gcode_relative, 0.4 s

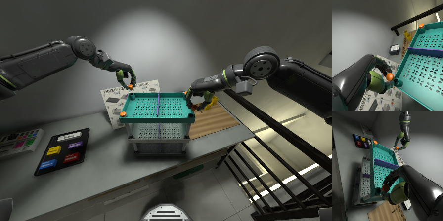R 434 -111 405, 6 11 -99, 47 87 12, 17, tips 15 30 124, 23 62 125, 6 61 125, -10 43 56, -22 42 51. L 589 180 406, 4 -9 -100, -79 61 -9, 17, tips 15 -31 124, 24 -64 125, 6 -62 125, -10 -43 56, -22 -42 51. Base. Head 0 43. Camera 108 0 688, 73 0 -68, 0 -100 0

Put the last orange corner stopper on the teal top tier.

T1 G91 G1 X-1.5 Y2.0 Z-15.7 A7.5 B-3.7 C-0.2 S1.7
T1 M100 (thumb) 0.0 -1.6 0.0
T2 G91 G1 X-1.2 Y2.6 Z-15.2 A-5.8 B-9.6 C0.4 S2.0
